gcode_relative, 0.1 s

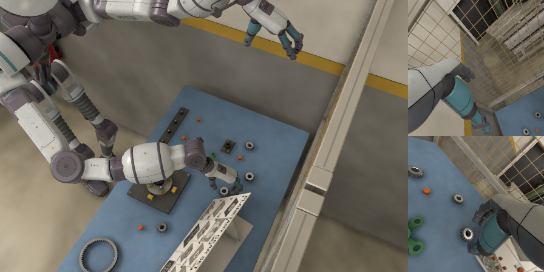R 943 -13 55, 6 -12 -99, 92 39 0, 55, tips 22 21 153, 34 95 155, 9 96 155. L 952 189 669, 7 17 -98, -98 -15 -10, 119, tips 21 14 152, 30 -130 154, 6 -130 154. Camera 1253 -597 1458, -31 45 -84, 83 56 -1

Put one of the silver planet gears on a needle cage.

T1 G91 G1 X0.5 Y2.0 Z-8.0 A0.0 B0.0 C0.5 S54.1
T2 G91 G1 X0.0 Y-0.1 Z0.0
